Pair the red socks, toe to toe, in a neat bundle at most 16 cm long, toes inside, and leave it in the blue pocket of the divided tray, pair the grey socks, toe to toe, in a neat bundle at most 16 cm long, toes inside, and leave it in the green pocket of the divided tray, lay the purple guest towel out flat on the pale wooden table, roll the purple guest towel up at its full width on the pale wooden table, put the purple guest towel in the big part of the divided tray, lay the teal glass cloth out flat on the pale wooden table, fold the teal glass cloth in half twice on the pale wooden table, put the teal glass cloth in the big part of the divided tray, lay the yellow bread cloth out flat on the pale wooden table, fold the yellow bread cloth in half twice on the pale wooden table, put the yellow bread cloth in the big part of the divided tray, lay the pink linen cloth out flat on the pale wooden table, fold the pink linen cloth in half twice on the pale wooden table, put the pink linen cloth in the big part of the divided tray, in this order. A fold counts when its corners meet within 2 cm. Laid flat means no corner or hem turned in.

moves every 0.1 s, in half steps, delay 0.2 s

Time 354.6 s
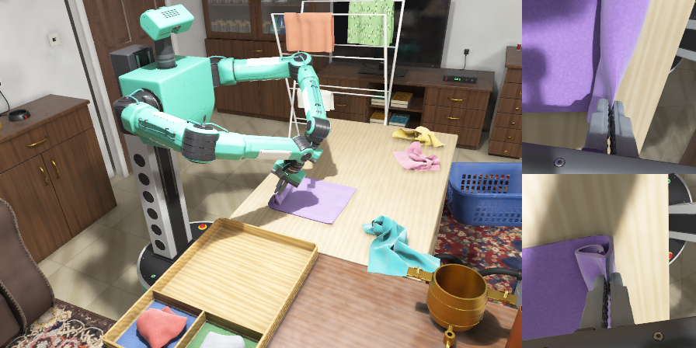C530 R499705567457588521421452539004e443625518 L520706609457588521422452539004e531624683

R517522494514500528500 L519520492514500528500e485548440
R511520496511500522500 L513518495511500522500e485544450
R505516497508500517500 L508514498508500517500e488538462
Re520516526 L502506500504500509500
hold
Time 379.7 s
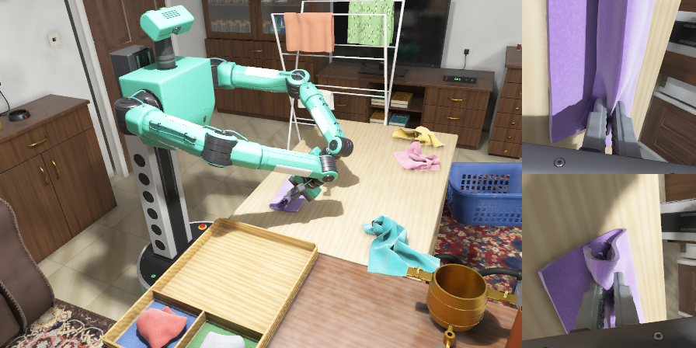C530 R505709564439572533437431535010e453635530 L525709605439571534438430535007e527634666

R498492498502500502516 L500498500500500500519
R502488498 L503494497
R505488495502502500514 L507490494
R516488490 L518490488
R524488487500500500500 L525490482500500498503
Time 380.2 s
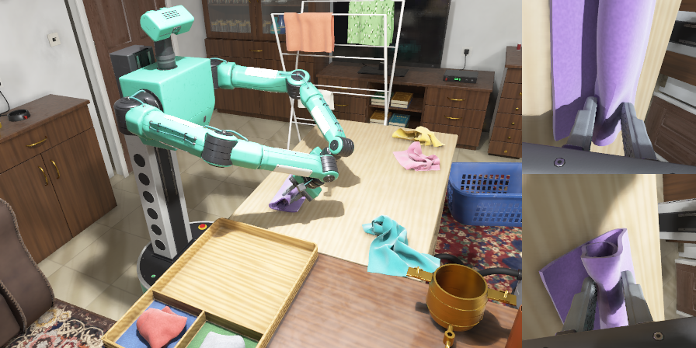C530 R506707563439572534437430534028e453635530 L526709604438571534438430535026e527634665

R526488488 L527488484
R522484489498500498505 L522484489499500496504
R515478493493500487500e502474502 L514478497493500487500
R505470497487500476503 L504472501487500476503
R498462498483500469500 L501462504484500471500
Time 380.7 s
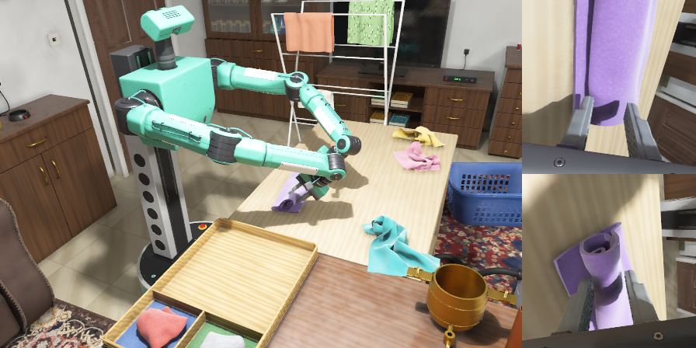C530 R512704560441574533435433535033e456633534 L533706600441574532435433536033e526633662

R496460501483500469503 L500458502483500469503e514440548
R496464501483500469500 L500462500483500469500e510442545
R496470501484500471500 L498470500483500469500e507448541
R493474504483500469500 L493472504484500471500e505454542
R491476506483500469503 L489472504484500471503e503454542
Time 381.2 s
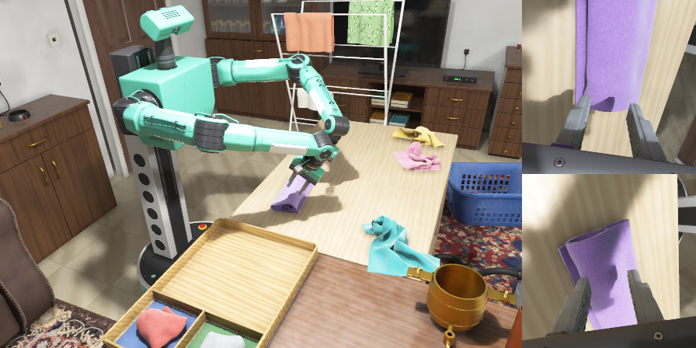C530 R512696560464591519420459544039e447617523 L533697601464591520420459544039e530617675

R485478507483500469500 L486478509483500469500e501458543
R482478510485500470500 L482480512483500469500e499460541
R478482511485500470500e468454482 L479482515484500471500e499462541
R474482512483500469503e470450486 L477480517484500471503e496460540
R470484513483500469500 L474482520484500471500
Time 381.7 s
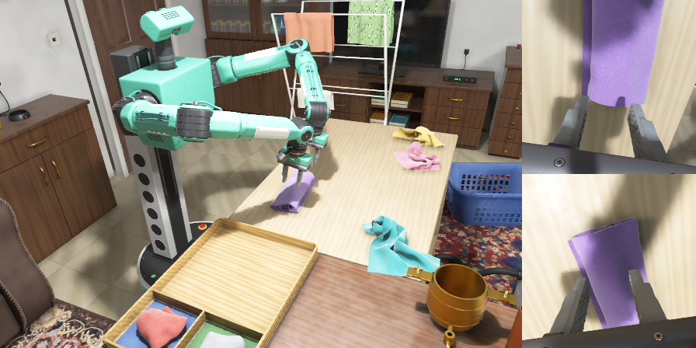C530 R508691562490599505413489548042e438604516 L529692603491599505413489548042e530605687

R466488513484500471500 L469486519484500471500
R471490510487500476500 L473490516487500476500
R479494509492500483500 L478494513490500484500
R489498504496500491500 L490496508494500491500
L497500503499500496504
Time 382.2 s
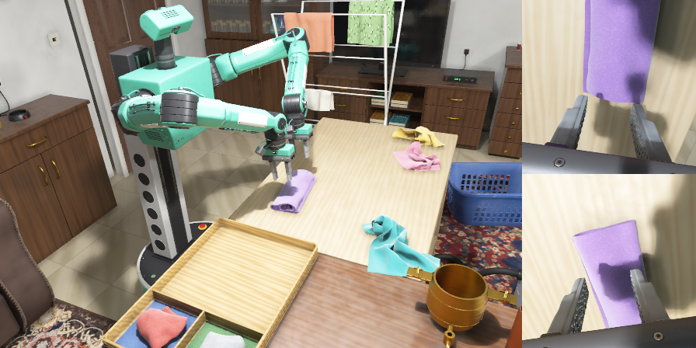C530 R502688565514599493413516547045e431594514 L523689607513599492413515548045e528597695

L498500500
L498498500500500500497
hold
hold
hold
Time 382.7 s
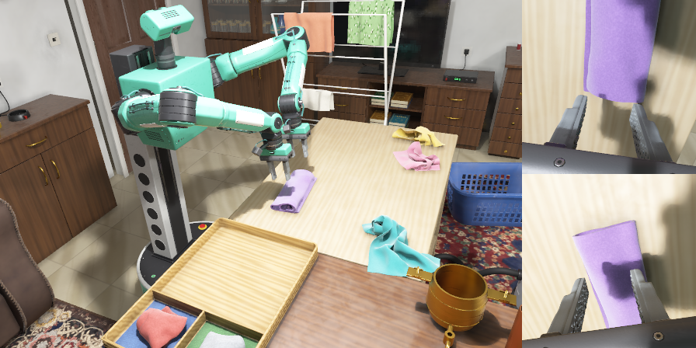C530 R501688565515599492413517547045e431594513 L523689607515599491414517548046e528596696

hold
R506508499501498504514 L500510498503498503513
R512520497504496507539 L501522496504496507538e504514481
R517534494506494511500 L504536491506492511500
R519542492507490515538 L506542491507490515540
R513544493508488517500 L503542493508488517500
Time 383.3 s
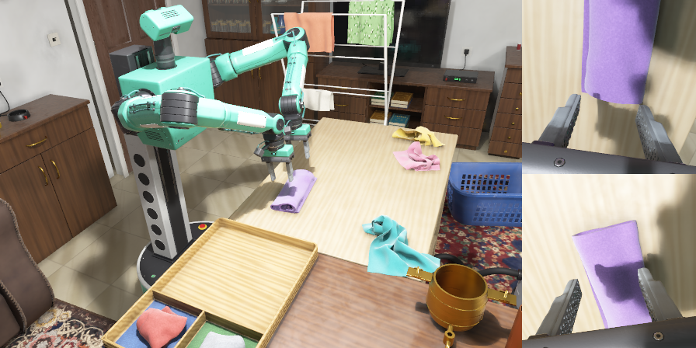C530 R503691565512599494412513546081e433598514 L523692607512599494412513546080e529599693

R507540496507490515504 L502540498507490515500
R502538500504494509500 L498538500504494509500
R500538502 L496536501
R501536504e517520511 L498534500e501520487
R501534504 L500532500500500500500e501518485
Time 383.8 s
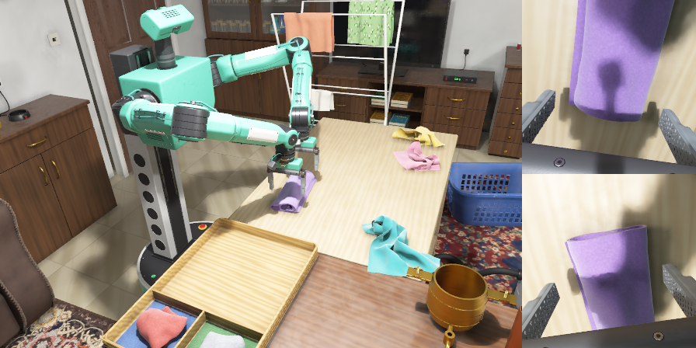C530 R506702563500600500408500539110e438607515 L524703605500600500408500540110e531608689

R498532500 L500530500e501518487
R498530498500500500500 L500528500
R498528500 L498528500
R497526503 L498528498
R497520503 L498522500
